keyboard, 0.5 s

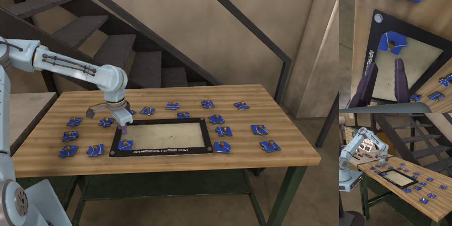R -198 493 652, -1 100 0, -57 0 82, 30. Base. Camera 594, -2 56 83, 100 3 0

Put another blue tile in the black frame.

> a5 r16 w2 i2 e1
